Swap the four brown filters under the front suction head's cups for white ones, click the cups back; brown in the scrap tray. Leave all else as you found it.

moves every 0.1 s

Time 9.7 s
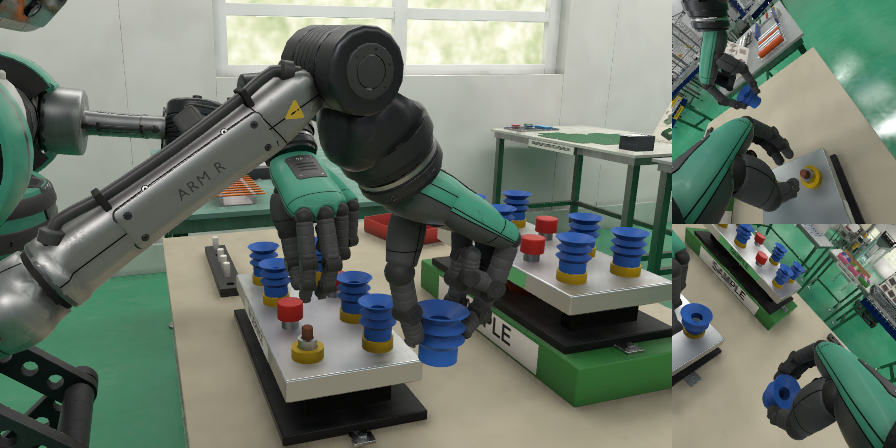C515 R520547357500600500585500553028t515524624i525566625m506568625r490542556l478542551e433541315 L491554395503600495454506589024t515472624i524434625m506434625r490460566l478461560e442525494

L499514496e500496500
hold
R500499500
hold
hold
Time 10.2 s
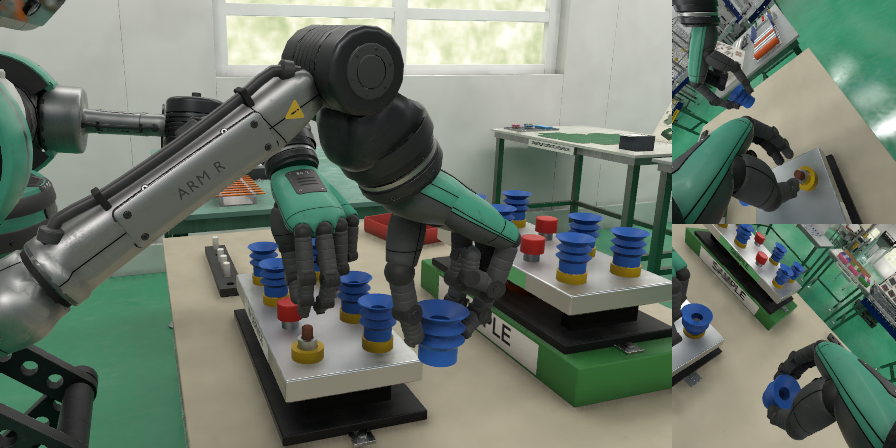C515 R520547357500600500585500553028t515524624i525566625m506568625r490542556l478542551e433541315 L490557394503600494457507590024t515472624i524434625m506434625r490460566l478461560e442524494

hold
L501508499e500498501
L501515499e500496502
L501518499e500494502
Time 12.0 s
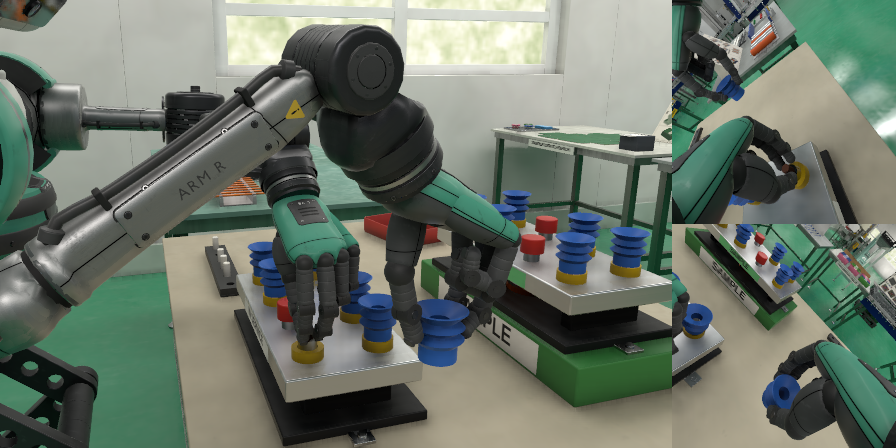C515 R520547357500600500585500553028t516524624i525566625m506568625r490543556l478542551e433541315 L491565393503600494457507590008t515464625i524441625m506442625r490460566l478461560e442521494

L500490500t500501500i500504500m500502500
L500480501i500504501m500499500
L500473502i500504500e500484501
L501470506500499499500i500505500e499479504
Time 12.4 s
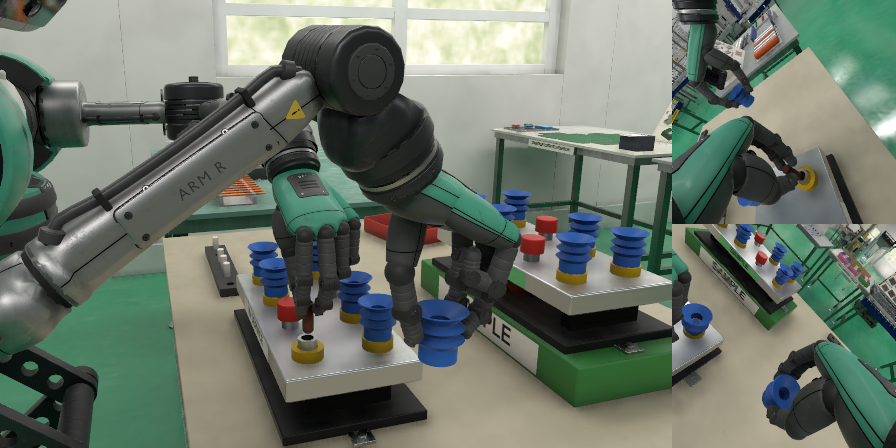C515 R520547357500600500585500553028t516524624i525566625m506568625r490543556l478542551e433541315 L491558394503600494457507590008t515466625i524445626m506441626r490460566l478461560e442517494

L505471519500496499500t500496499i499502499m500502499e497481514
L509475534499492500500t500492498i499502499m500505499r500500497l501500498e494486526
L513484547499489499500t500493498m500504499
L515492553500488499500t500495499r500500497l501500497
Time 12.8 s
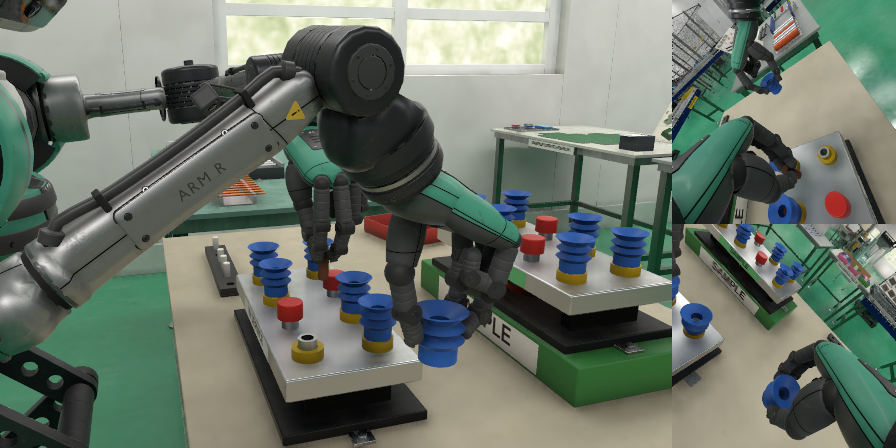C515 R520547357500600500585500553028t516524624i525566625m506568625r490543556l478542551e434541315 L495548409506600493446509584004t515463624i523447625m506442626r490460564l479461558e440511505

L515498555500488499500r500500497
L515500554499487499500t500495499i500502499m500504498r500500497l500500498
L515501554500487499500t500494498i500503499r500500497l500500498e482500534
L515501555500487499500r500499498l500499498e482498530
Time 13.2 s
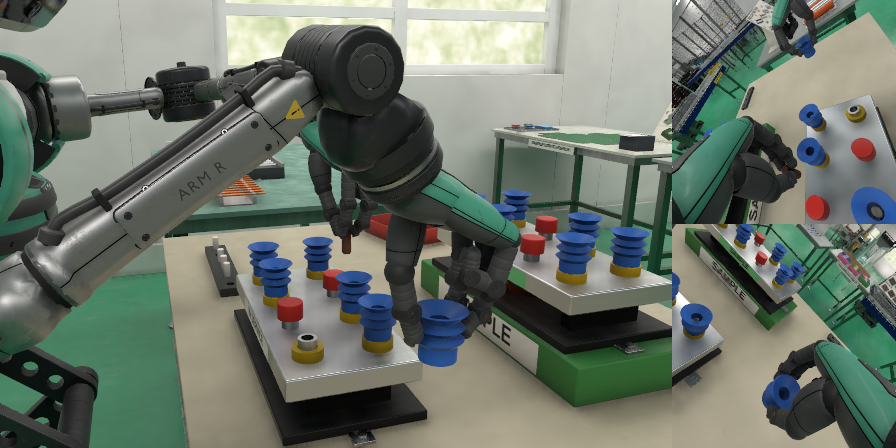C515 R520547357500600500585500553028t516524624i525566625m506568625r490543556l478542551e434541315 L502548433509599494431510572003t515463624i524448625m506442625r490460560l479461555e433512520

L515501555500487499500m500504498r500499498e481499528
L515502554500488499500i499501499m500505498l500499499e482503525
L516504554500488499500e481502523
Rt503536486i496479492 L516505554500487499500r500499499l500499499
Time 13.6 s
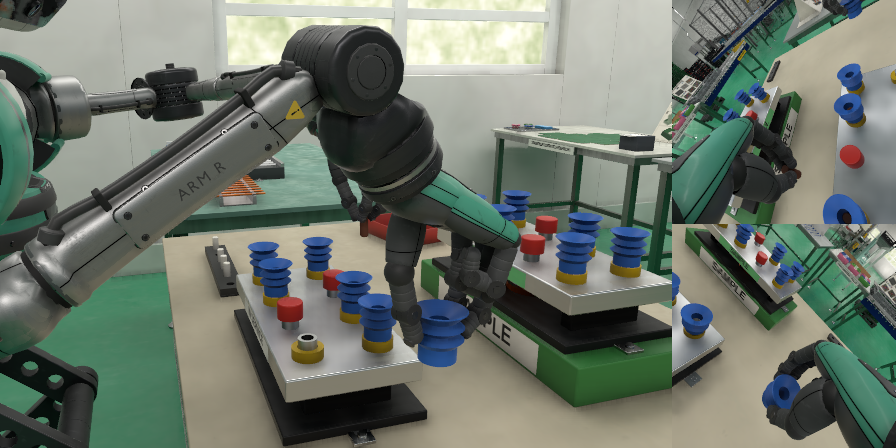C515 R520547357500600500585500553028t516524624i525566625m506568625r490543556l478542551e433541315 L508549453511599495421512560003t515463624i523448624m506442625r490459559l478460554e425512531

L515506554500487499500
L514509554500487499500
L515509554499487499500
L515509554499488498500
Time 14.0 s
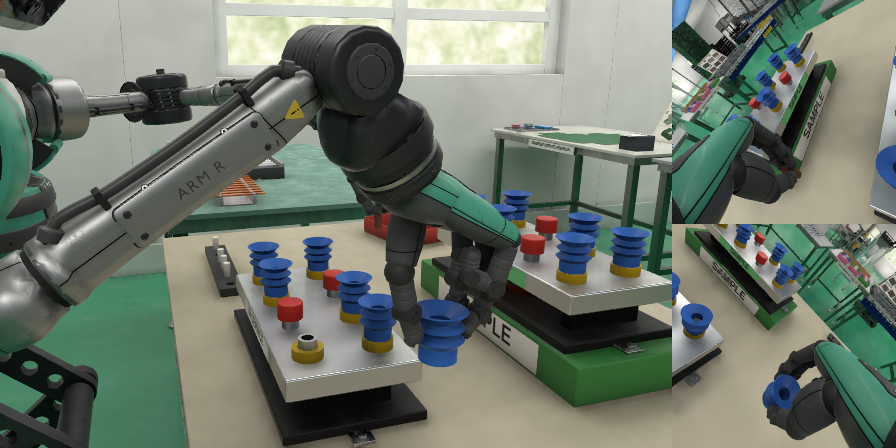C515 R520547357500600500585500553028t516524624i524566625m506568625r490543556l478542551e433541315 L516553479514599496410514541003t515463624i523448624m506442625r490458558l478459553e418515538

L515510554500488498500e489503510
L515512554500487499500e490502508
L515512553500487499500i500500501e492504506
L515512553500488498500e493506505
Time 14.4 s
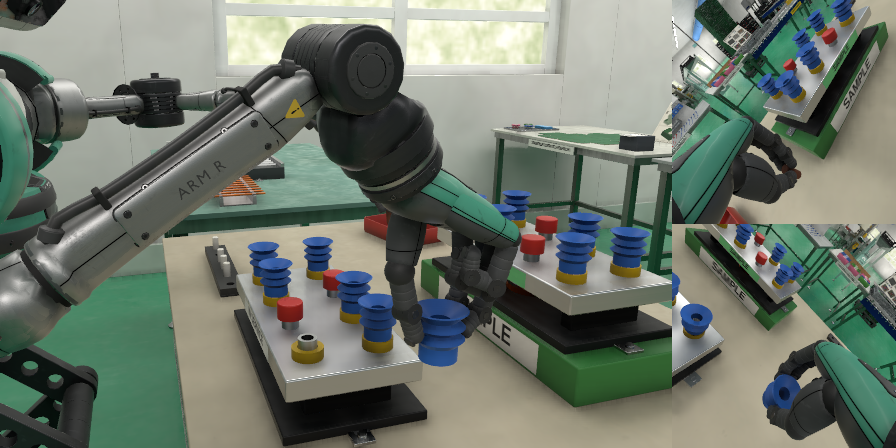C515 R520547357500600500585500552028t516524624i524566625m506568625r490543556l478542551e433541315 L522558502516599498404516524003t515463624i523447625m506442626r490458558l478459553e413517542

L515512553500487498500e496506503
L515512553500487499500e498505501
L515512553500487499500e501505499
L515512553500488498500e504506497
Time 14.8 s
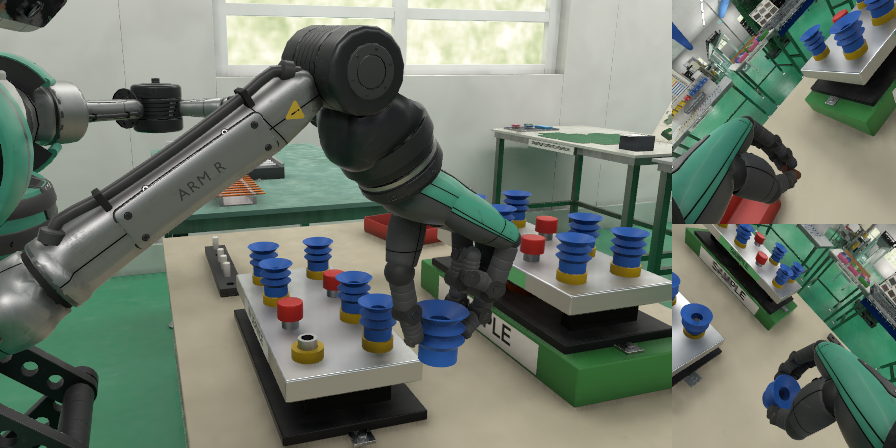C515 R520547357500600500585500553028t516524624i524566625m506568625r490543556l478542551e433541315 L529563526518598500402518505003t515463624i523447625m506442626r490458558l478459553e413519542

L515511552500488498500
L515511552500487498500
L514514550500488498500
L514517546500489498500
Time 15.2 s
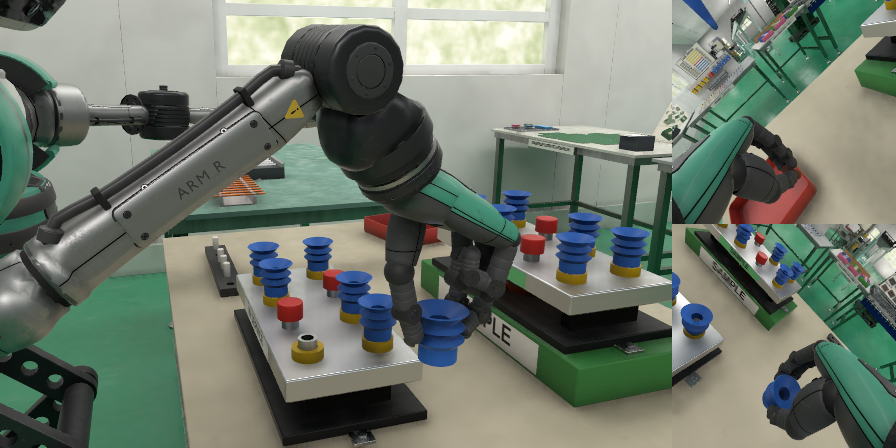C515 R520547357500600500585500553028t516524624i524566625m506568625r490543556l478542551e433541315 L535569548520598503403520488003t515463624i523447625m506442626r490458558l478459553e417522539

L511523535500491499500
L508526523500494499500
L504525512
L501522504
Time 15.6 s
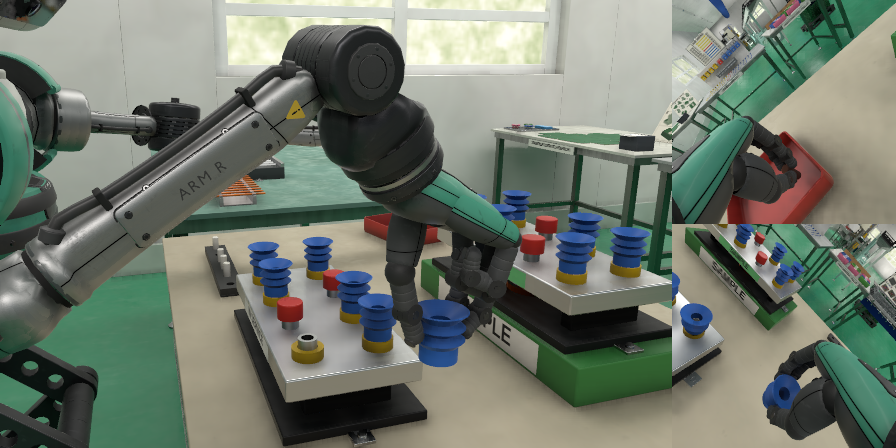C515 R520547357500600500585500553028t516524624i524566625m506568625r490543556l478542551e433541315 L538579557520598504404520481003t515463624i523447625m506442626r490458558l478459553e423528533

L500512500
L500504499
hold
hold
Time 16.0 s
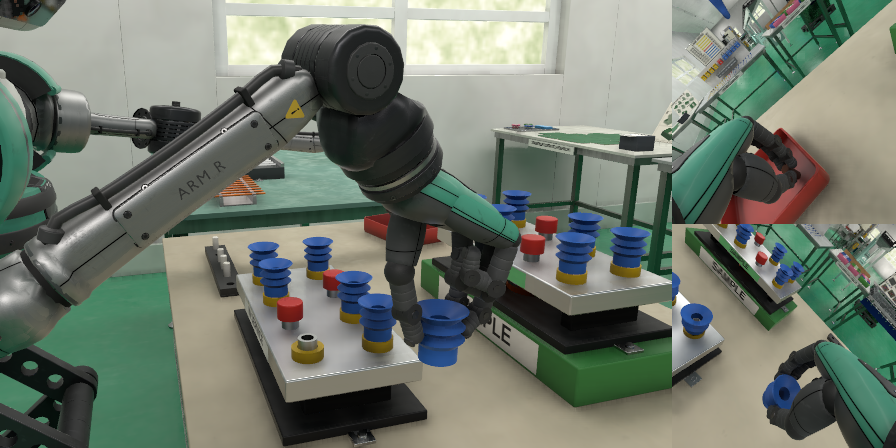C515 R520547357500600500585500553028t516524624i524566625m506568625r490543556l478542551e433541315 L538581556520598504404521481003t515463624i523447625m506442626r490458558l478459553e423529532

Lt499497500m500503499
L500501500t500501500m500501500
Li500499500m500499500
Rt503535486m500480491 L500500500t500502500i500498500m500498500
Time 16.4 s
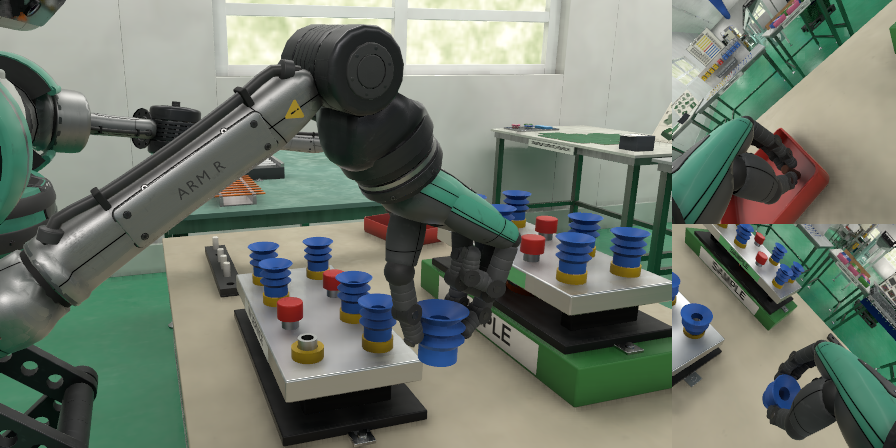C515 R520547357500600500585500553028t516524624i524566625m506568625r490543556l478542551e433541315 L538582556520598504404521481005t515464624i523447625m506441626r490458558l478459553e423529532

L499491500t500502500i500497500m500497500
L496482501500501500500t500503500i500496500m500497500
L485478504500505500500t500508500i500488500m500492500r500500502l500501502e482488521
L472481507501510501500t500506500m500495500r500502503l500501504
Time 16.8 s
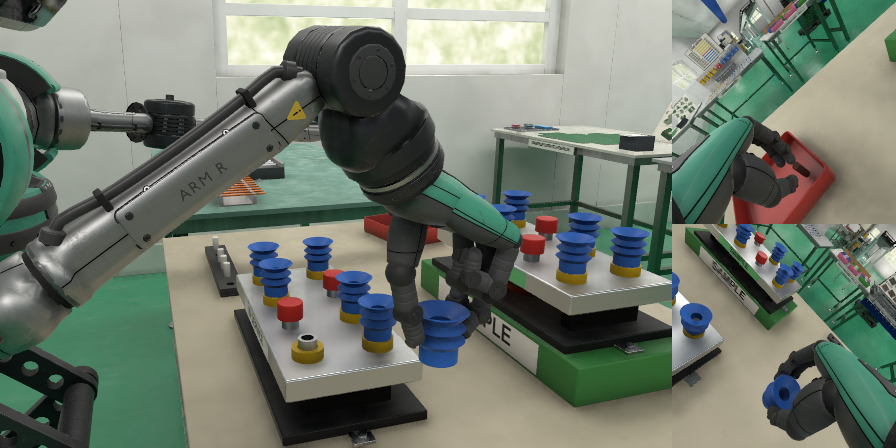C515 R520548357500600500585500553029t515523624i524566625m507568625r490543556l478542551e433541315 L536576557520598504404521484014t515468624i523442625m506437626r490458559l478459553e419526536

L460489511501514502500r500503504
L455495512500517502500t500502500r500502503
L453499512500518502500t500501500r500500502l500500502
L453499512500518502500r500500502
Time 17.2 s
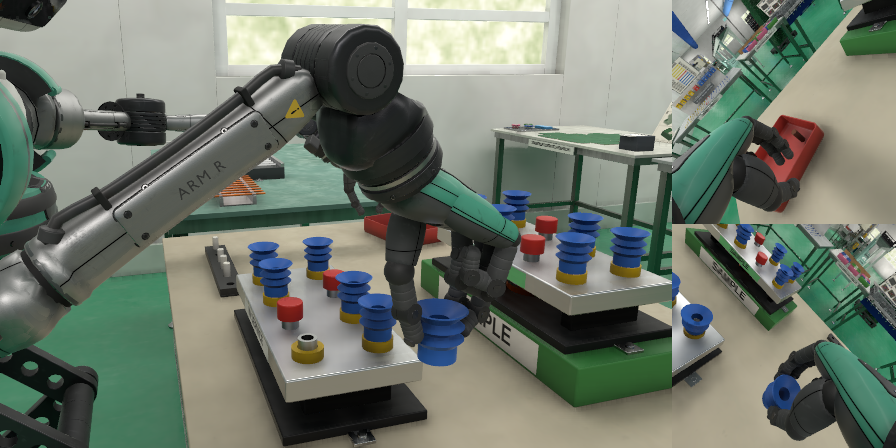C515 R520547357500600500585500553029t515523624i524566625m507568625r490543556l478542551e433541315 L515573562519598501402518509024t515472624i523434625m507434626r490461563l478460558e403526548

L453500511500518502500r500500502
L454501509500519502500r500500502
L455501506500519502500r500499502l501501501
L455500503500518502500
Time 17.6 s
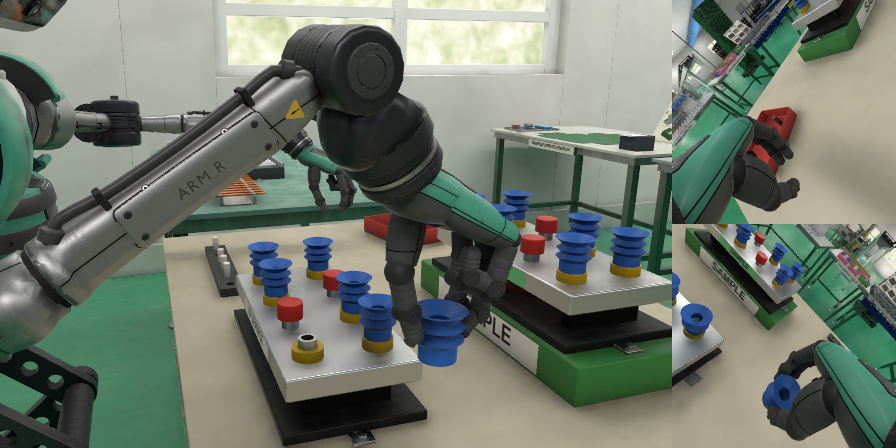C515 R520547357500600500585500553029t515523624i524566625m507568625r490543556l478542551e433541315 L496573566516599498408516535024t515473624i523434625m506434626r490460566l479461559e388528553

L456500499500518503500e472495506
L457500494500518503500e474494505
L458500490500518502500e474495504
L459501487500518502500e475494503
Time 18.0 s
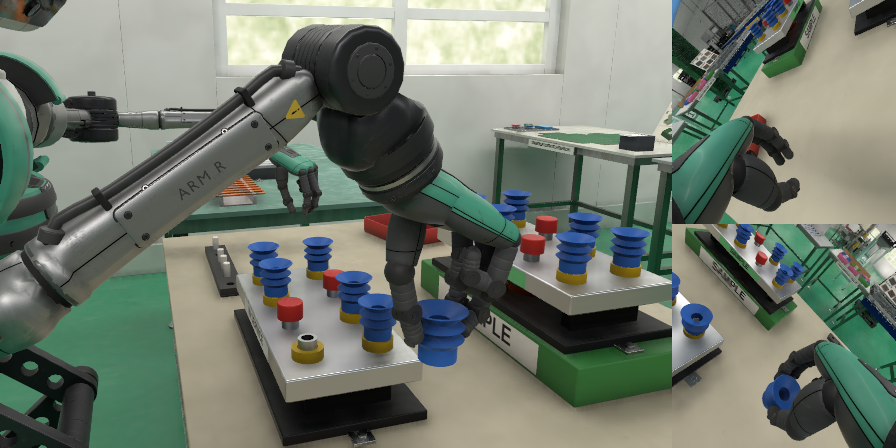C515 R520547357500600500585500553029t515523624i524566625m507568625r490543556l478542551e433541315 L478573563513599495419513557024t515473624i523434625m507434626r490460566l479461559e376526556

L460501482500518502500e476494502
Rt505536487i497480493 L461501478500518503500
L461501475500518503500
L462500472500518502500
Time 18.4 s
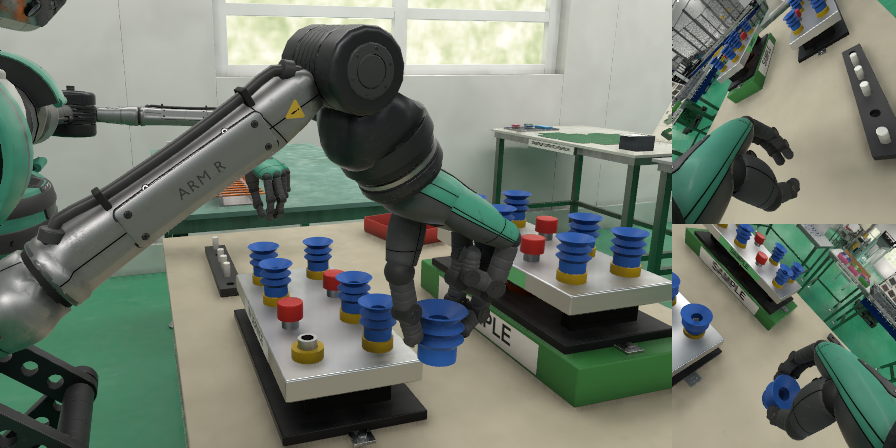C515 R520547357500600500585500553029t516523624i525566625m507568625r490543556l478542551e433541315 L461574553508599494436510576024t515473624i523434625m507434626r490460566l479461559e365523556

L463500470500518502500
L463500470500518502500
L463501471500518503500
L466501473500516503500
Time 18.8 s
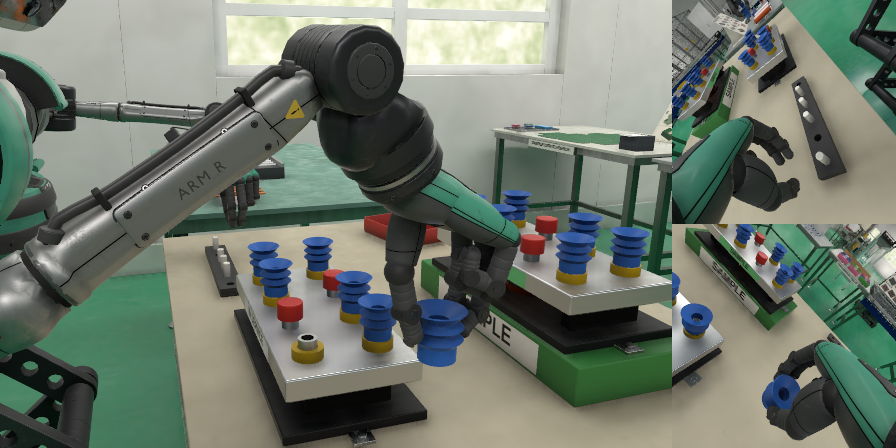C515 R520547357500600500585500553029t516523624i525565625m507568625r490543556l478542551e433541315 L447574542505600494455508589024t515473624i523434625m507434626r490460566l479461559e355519555

L473500478500513502500
L481500485500509501500
L490500493499505501500
L497500498
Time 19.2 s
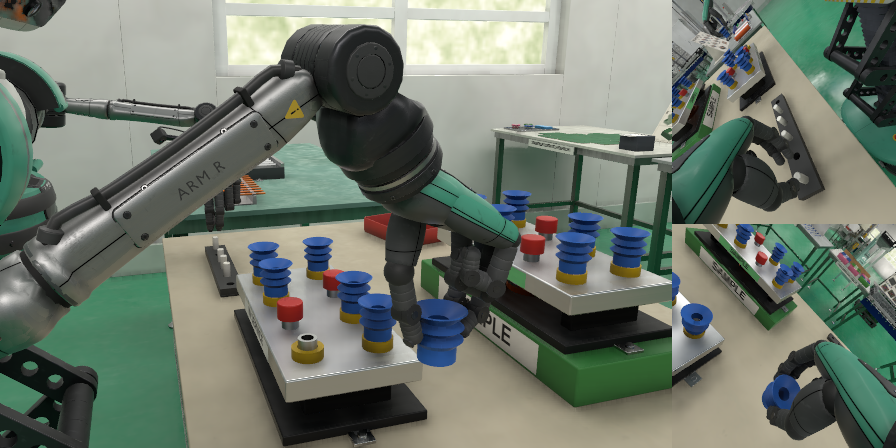C515 R520547357500600500585500553029t516523624i525565625m507568625r490543556l478542551e433541315 L439574535502600493467507594024t515473624i523434625m507434626r490460566l479461559e351517554

hold
L500500500500500500500
L500501500
L500507501
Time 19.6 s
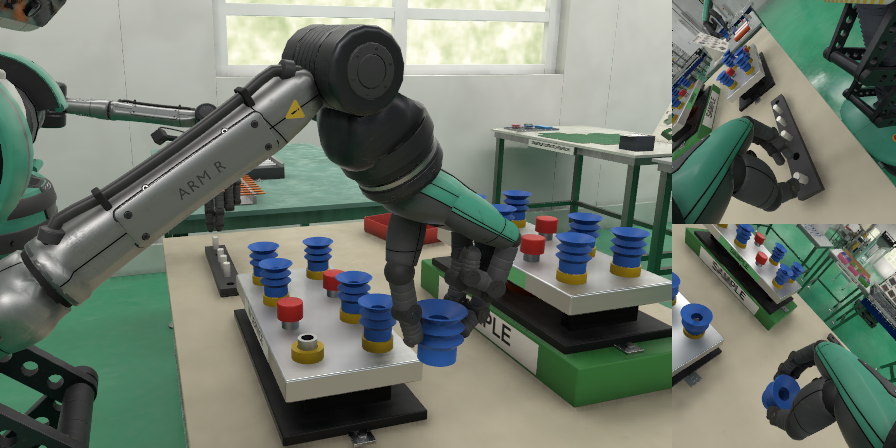C515 R520547357500600500585500553029t516523624i525565625m507568625r490543556l478542551e433541315 L439574535502600493468507594024t515473624i523434625m507434626r490460566l479461559e351518554

L500513502500499500500
L500515502
L500514501
L500508500
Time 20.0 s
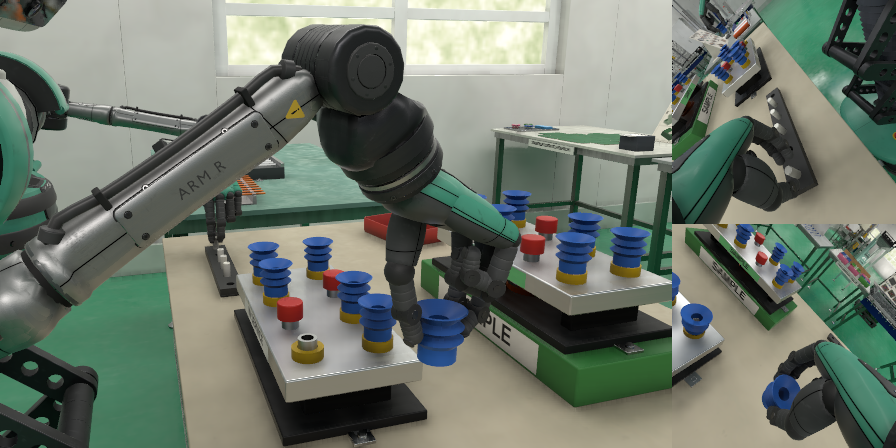C515 R520547357500600500585500553029t516523624i525565625m507568625r490543556l478542551e433541315 L439581536502600493467507594024t515473624i523434625m507434626r490460566l479461559e352518554

L499503500
hold
Rt506537486
Lt500497500i500502500m500504499
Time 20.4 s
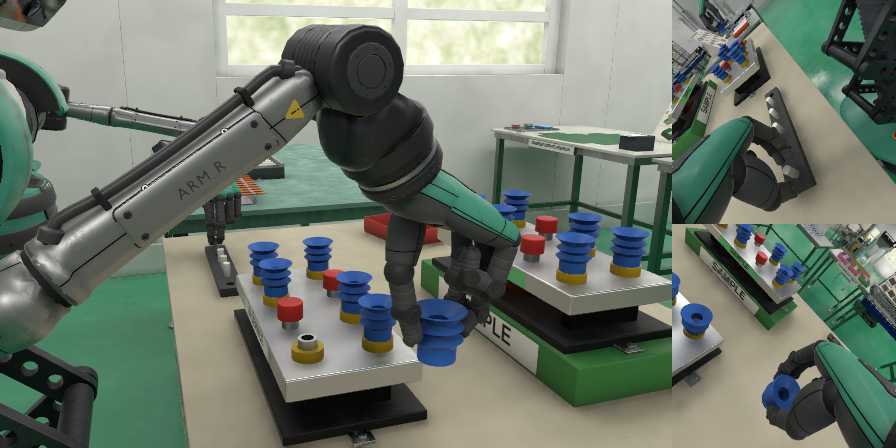C515 R520547357500600500585500553029t517523624i525566625m507568625r490543556l478542551e433541315 L439581536502600493467507594024t515473624i523434625m506434626r490460566l479461559e352518554

Lt500495500i500505500m500506499
L500500500t500495500m500506500
Lt500496500i500505500m500505500
Lt500496500i500505500m500505500
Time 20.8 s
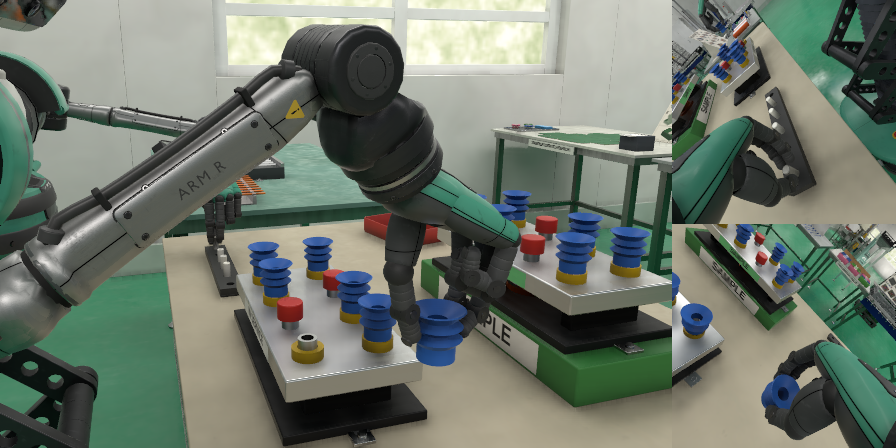C515 R520547357500600500585500553029t518523624i525566625m507567625r490543556l478542551e433541315 L439581536502600493467507594012t515467624i523440625m507441625r490460566l479461559e352518554

Lt500496500i500505500m500505500
Lt500496500i500505500m500505500
Rt503537486m498482492 Lt499500500i500505500m500500499
L499499500i500505500m500499499
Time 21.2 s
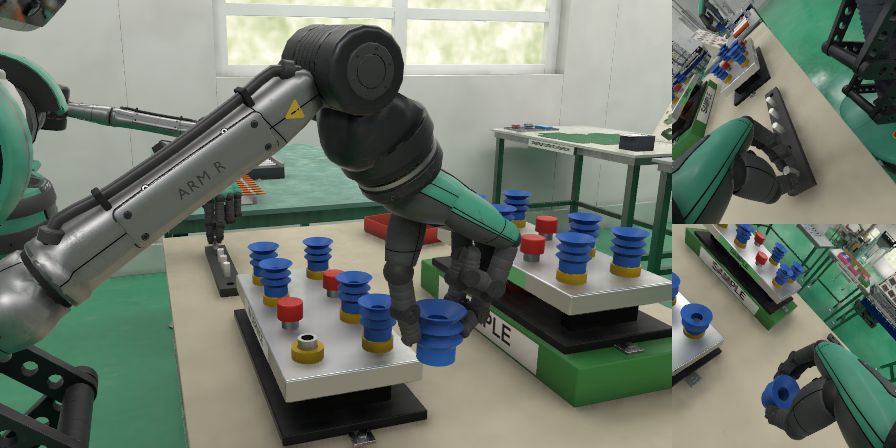C515 R520547357500600500585500553029t518523624i525566625m507567625r490543556l478542551e433541315 L439581536502600493467507594007t515466625i523446626m507443626r490460566l479461559e352518554

L499491500t500496499i500501500m500503499
L501481499t501492498i500501499m499505499r500499498l500500499
L505472493t501493498r500500497l500500497
L510469485
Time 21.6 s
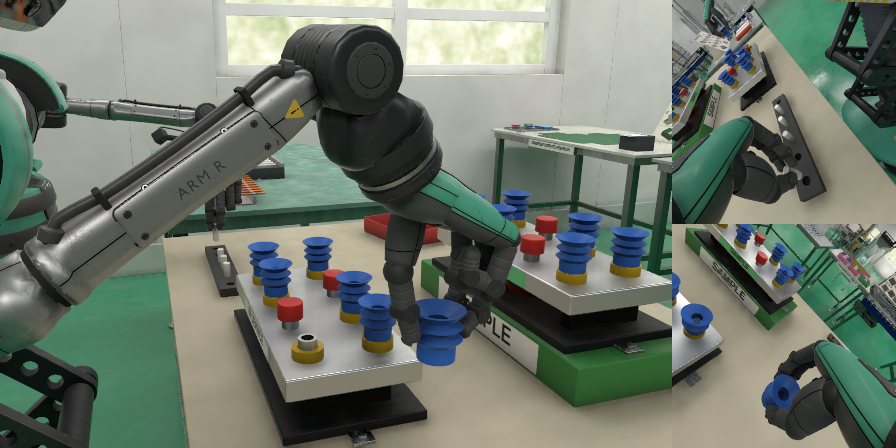C515 R520547357500600500585500553028t518523624i524566625m506567625r490543556l478542551e433541315 L440572534503600493467507594004t516464624i524446625m506444626r490460564l479461557e351518554

Rt502537486 L519471473i499502499r500500497
L527476463500499500500l500499498
L530480457t499495499r500499498
L531484456500498500500e533507504
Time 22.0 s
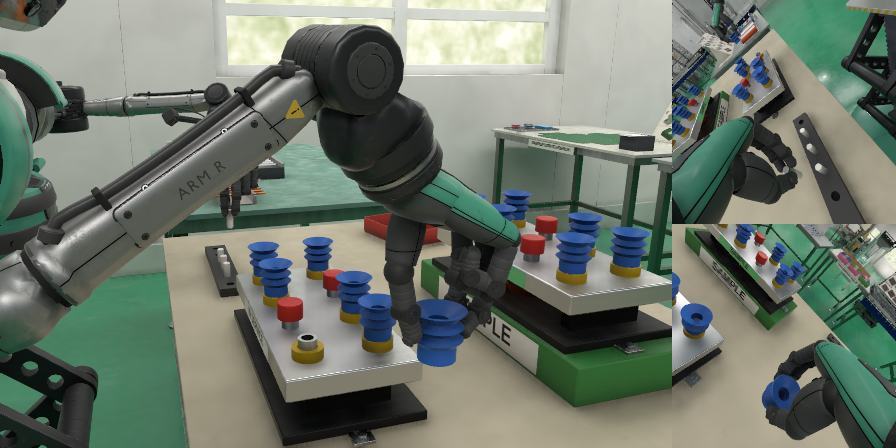C515 R520547357500600500585500553028t517523624i524566625m506567625r490543556l478542551e433541315 L451563518502600494466507594004t516464624i523447625m506444626r491459561l479460555e361521556

L531485455e537506502
L531485456
L531486455499499499500t499494498m500505498r499499499l500500499
L532486455t499493498r499499498
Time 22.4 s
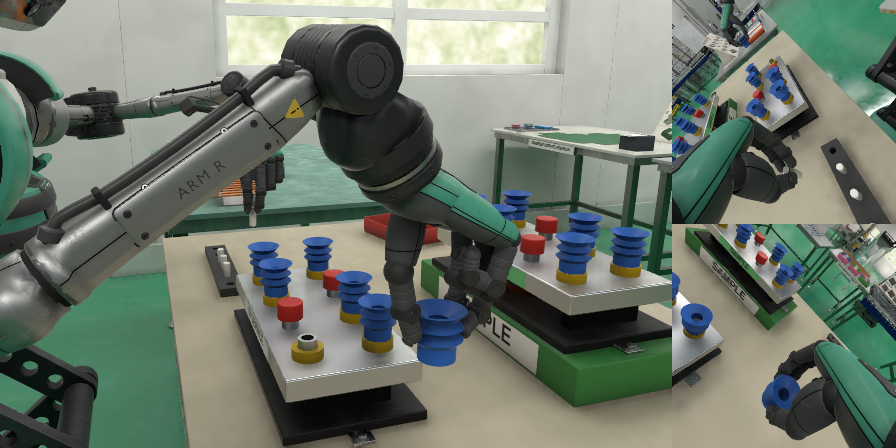C515 R520547357500600500585500553028t517523624i524566625m506567625r490543556l478542551e433541315 L463557501502600493465507593004t516464625i523447625m506444626r490459561l478460555e378524556

L531486455500498499500
L529486454r500500498l500499499e544498488
Rt502537486m500481491 L526488452
L524489450500499499500
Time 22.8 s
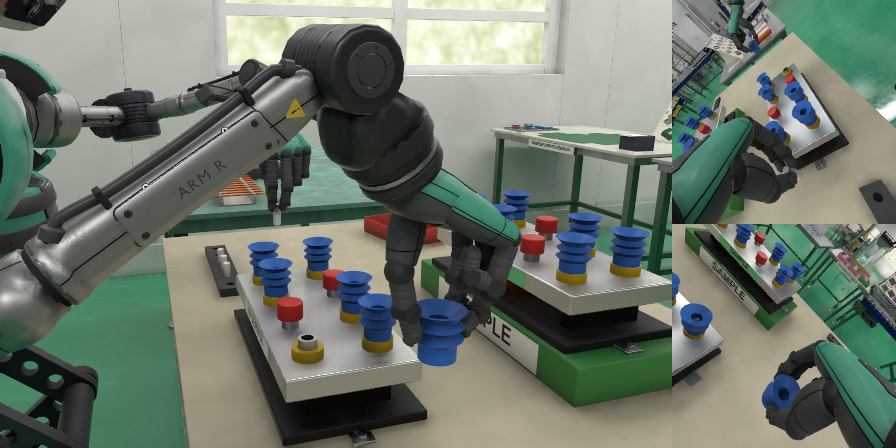C515 R520547357500600500585500552029t516523624i524565625m507567625r490543556l478542551e433541315 L476551479502600494463507593004t515464625i523447625m506444626r490458559l478459553e398524550

L521491449
L519492448500498499500e537494478
L516494447e535492476
L513496446e534493473
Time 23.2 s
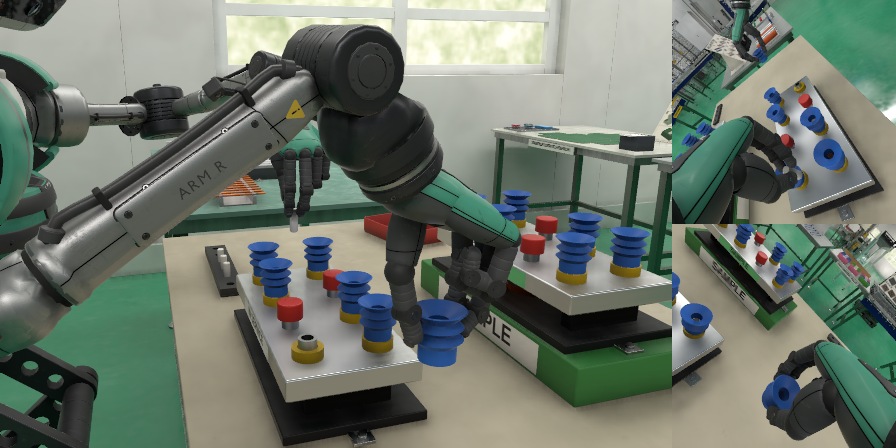C515 R520547357500600500585500553029t516523624i525565625m508568625r490543556l478542551e433541315 L484548456502600494461506592004t515464625i523447625m506444626r490458558l478459553e415522540

L510498445499499499500e532494471
L508498445499498499500e529493470
L506499445e528493467
L505500444500499499500e526493464
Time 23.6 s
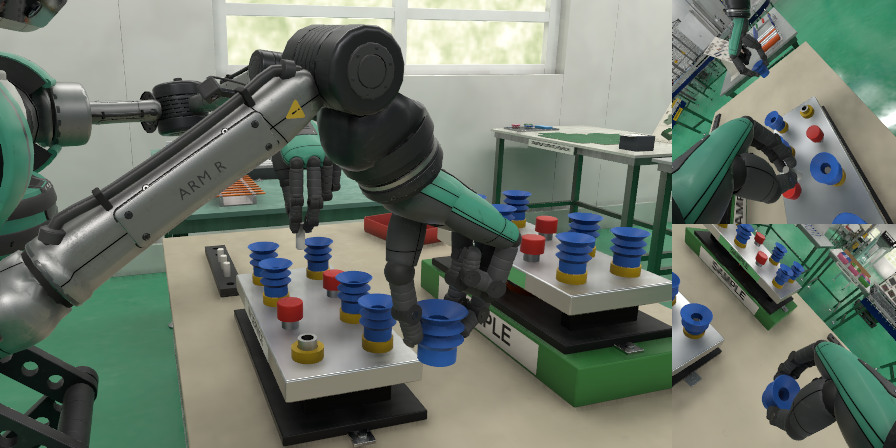C515 R520547357500600500585500553029t516523624i525565625m508568625r490543556l478542551e434541315 L487547432502600494460507591004t515464625i523447625m506444626r490458558l478459553e428519527

L505500444500499499500e524493461
L505500444e522493459
L505502445499498499500e519494458
L506504447e516496457
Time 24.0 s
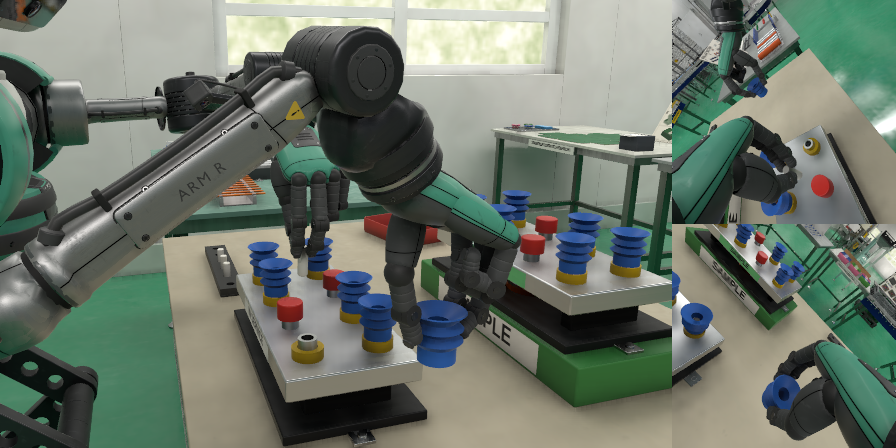C515 R520547357500600500585500553029t516523624i525565625m508568625r490543556l478542551e433541315 L489548408503600494458507590004t515464625i523447625m506444626r490458558l478459553e438516509

L505509452e512496459
L504517460500499500500e508494465
L503520475e504496479
L502521490
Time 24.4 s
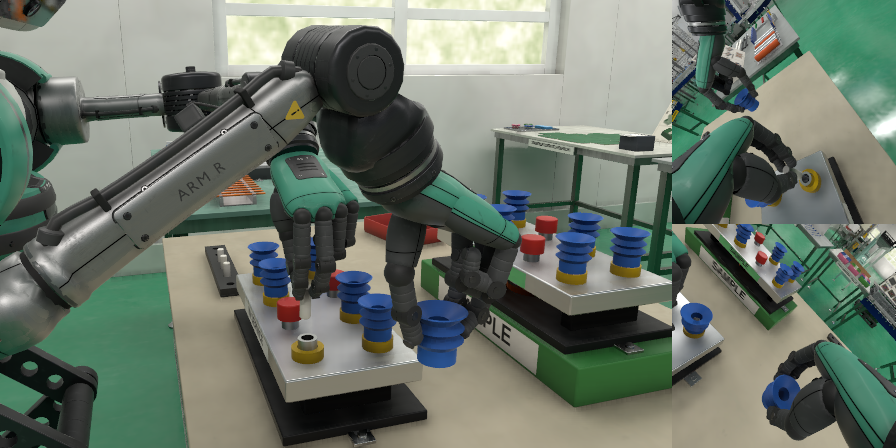C515 R520548356500600500585500553029t516523624i525565625m508568625r490543556l478542551e433541315 L490555393502600494457506590004t515464625i523447625m506444626r490458558l478459553e442514494

L501514499
Lt498495499i500501500
Lr500500501l501501500
L500500500500500499500l501501501
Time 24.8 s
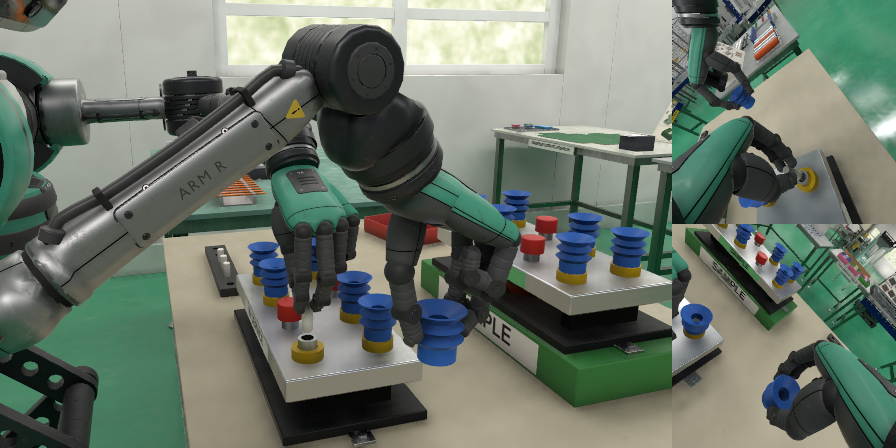C515 R520547357500600500585500553029t516523624i525565625m508568625r490543556l478542551e434541315 L491557393503600494457507590004t515464625i523447625m506444626r490459559l478459553e442515494

L500500500
hold
hold
hold
Rt504537486 L500500500501500501500
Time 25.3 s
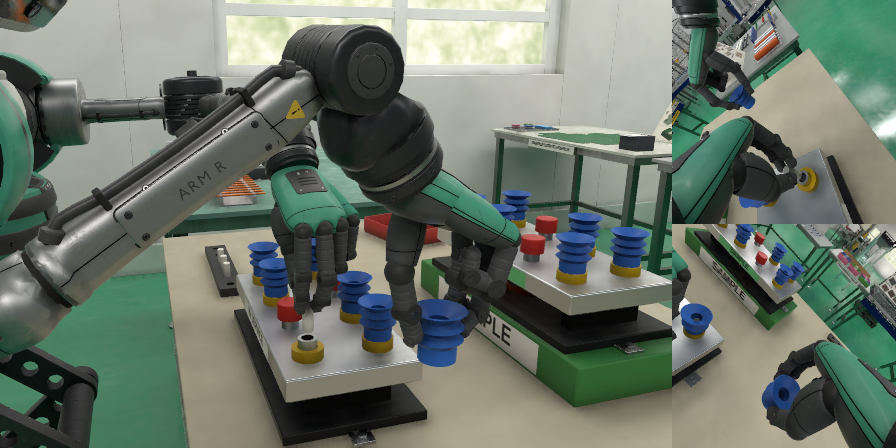C515 R520547357500600500585500553029t516523624i525565625m508568625r490543556l478542551e434541315 L491557393503600494457507590004t515464625i523447625m506444626r490459560l479460554e442515494

L500500499502500501500
L500500499503500501500
L500501499504500501500
L499501499503500501500
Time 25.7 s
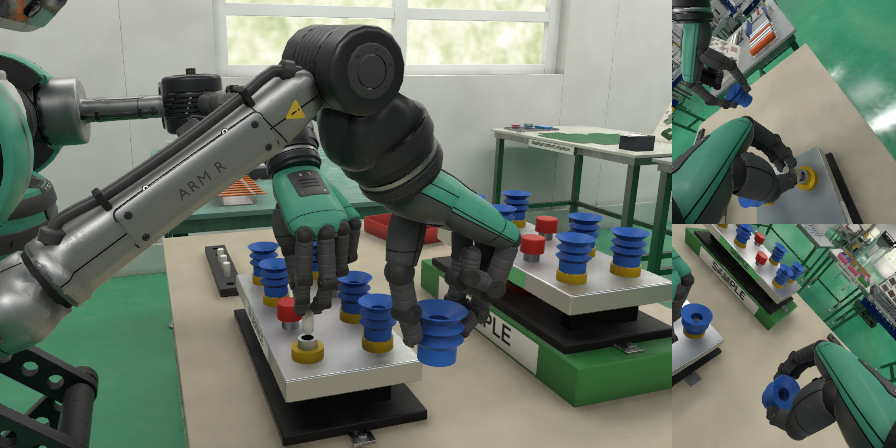C515 R520547357500600500585500553029t516523624i525565625m508568625r490543556l478542551e434541315 L491558393502600498457503590004t515464625i523447625m506444626r490459560l479460554e442514492

L500501499503500501500
L500503500
L500506500501500500500
L500508500
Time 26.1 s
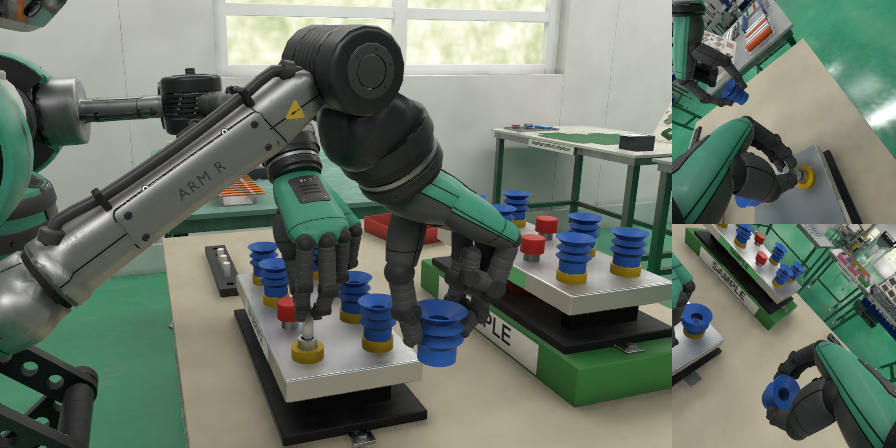C515 R520547357500600500585500553029t516523624i525565625m508568625r490543556l478542551e434541315 L491559393501600501457500590004t515464625i523447625m506444626r490459560l479460554e443514490

L499510500
L499511500
L500511500
L500507500
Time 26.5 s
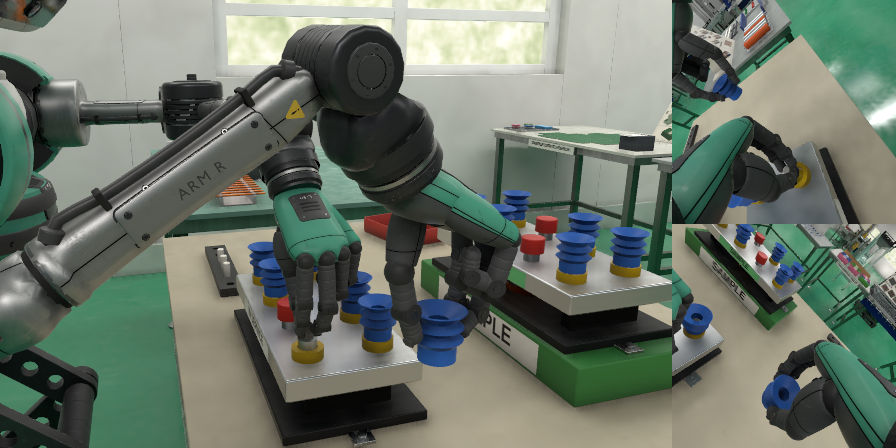C515 R520547357500600500585500553029t516523624i525565625m508568625r490543556l478542551e434541315 L491564393501600501457499590004t515464625i523447625m506444626r490459560l479460554e443516490

hold
hold
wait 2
Lt500496499m500503499
Rt505537486 L500499500t500499500i500500499m500501500
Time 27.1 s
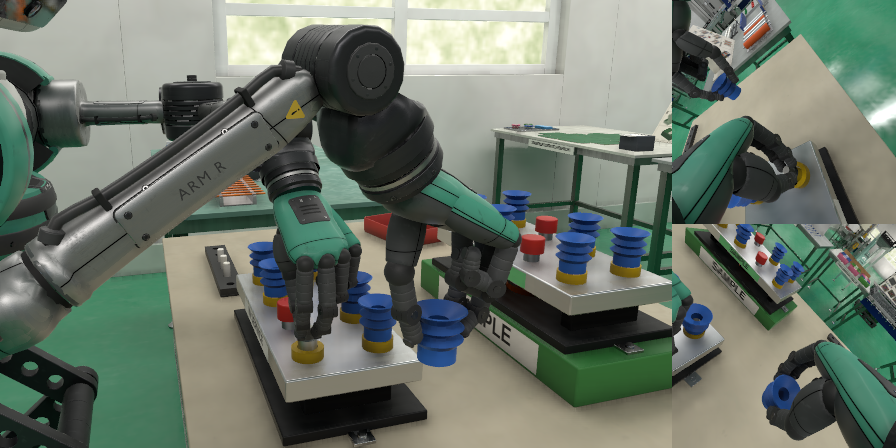C515 R520547357500600500585500553029t516523624i525565625m508568625r490543556l478542551e434541315 L491564393501600501457500590004t515464625i523447625m506444626r490459560l479460554e443517490

Lt500501500i500499500m500499500
L499497500t500501500i500498500
L499489500t500502500i500498501m500498500
L500481502t500503499i500497500m500498499
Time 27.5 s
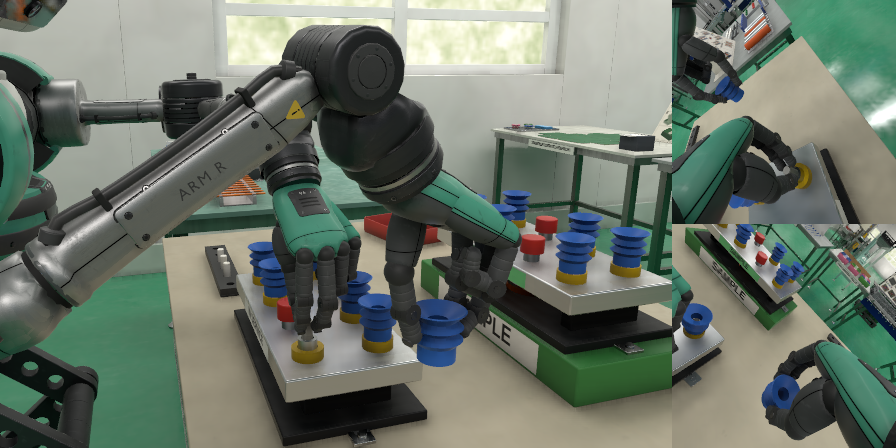C515 R520547357500600500585500553029t517523624i525565625m508567625r490543556l478542551e434541315 L491561393501600501457500590009t515467625i523445625m506442626r490459560l479460554e443516490

L499477512500499500500t500505499i500493500m500495499r500500501l500500501e498486511
L498477525500497500500t500507500i500490500m500492500r500500502l500501502
L497482539499496500500t500505500m500493500r500500503l500501504
R498499503 L496489548498495499500r500500503
